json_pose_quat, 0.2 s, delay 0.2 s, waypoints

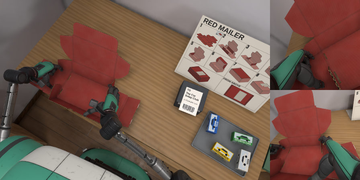R 379 176 90, -4 73 -68, 96 -15 -21, 96, tips 15 -36 106, 24 131 106, 4 131 107, -12 131 105, -31 125 83. L 406 427 16, 0 -16 -99, -100 -4 1, 57, tips 15 2 125, 15 -95 125, 6 -44 74, -10 -40 66, -21 -39 60. Base. Camera 200 -77 960, 31 13 -94, 43 -90 2
{"right": {"position": [0.379, 0.176, 0.090], "rotation": [0.326, -0.724, -0.563, -0.228], "gripper": 0.096, "thumb": [0.015, -0.036, 0.106], "index": [0.024, 0.131, 0.106], "middle": [0.004, 0.131, 0.107], "ring": [-0.012, 0.131, 0.105], "little": [-0.031, 0.125, 0.083]}, "left": {"position": [0.406, 0.427, 0.016], "rotation": [0.058, 0.719, -0.690, 0.055], "gripper": 0.057, "thumb": [0.015, 0.002, 0.125], "index": [0.015, -0.095, 0.125], "middle": [0.006, -0.044, 0.074], "ring": [-0.010, -0.040, 0.066], "little": [-0.021, -0.039, 0.060]}, "base": [0.000, 0.000, 0.000]}

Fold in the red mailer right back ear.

{"right": {"position": [0.362, 0.178, 0.065], "rotation": [0.303, -0.704, -0.578, -0.282], "index": [0.017, 0.128, 0.108], "middle": [0.005, 0.127, 0.110], "little": [-0.030, 0.124, 0.084]}, "left": {"position": [0.403, 0.425, -0.004], "rotation": [0.060, 0.719, -0.689, 0.065], "gripper": 0.041, "thumb": [0.016, -0.004, 0.125], "index": [0.016, -0.090, 0.126], "middle": [0.006, -0.044, 0.075], "little": [-0.022, -0.039, 0.059]}}
